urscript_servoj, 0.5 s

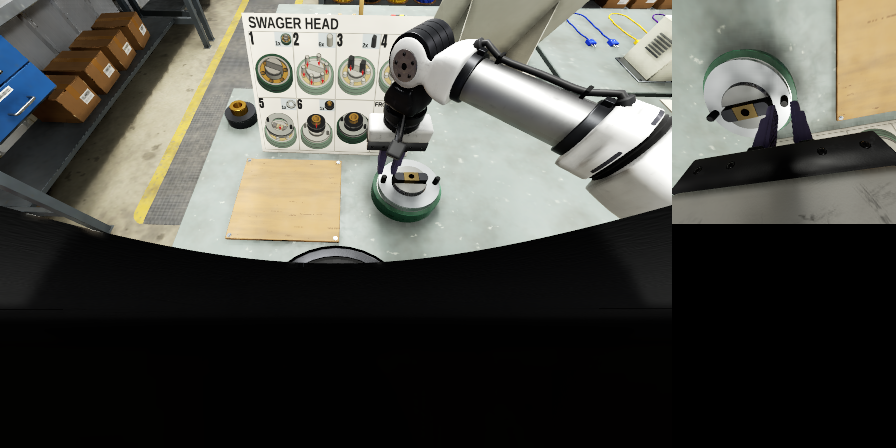R joints 88 108 -77 129 112 -89 45, 574 -116 94, 0 0 -100, 4 100 0, 19. Torso joints 522. Base. Head 0 63. Camera 233 0 485, 45 0 -89, 0 -100 0
servoj([1.5276, 1.8857, -1.3395, 2.2497, 1.9568, -1.5469, 0.7918])
rq_move(211)
set_torso([0.522])
set_base([0.000, 0.000, 0.0000])
set_head([-0.0009, 1.0994])

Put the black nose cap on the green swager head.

servoj([1.5134, 1.8837, -1.3353, 2.2478, 1.9585, -1.5516, 0.7752])
rq_move(118)
